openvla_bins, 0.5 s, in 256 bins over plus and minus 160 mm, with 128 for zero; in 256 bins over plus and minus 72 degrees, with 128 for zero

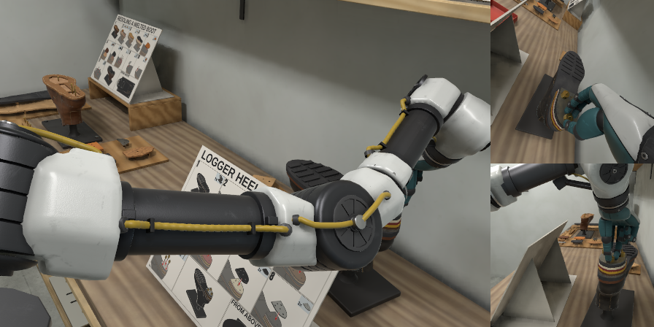R 276 75 829, -4 90 44, -33 -43 84, 9, tips 16 35 124, 25 59 126, 6 59 125, -10 43 56, -22 42 50. Base. Camera 658, 4 -90 -44

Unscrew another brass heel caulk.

128 128 128 125 180 154 56 128 115 131 130 139 130 127 136 129 128 127 130 128 127 129 128 128 128
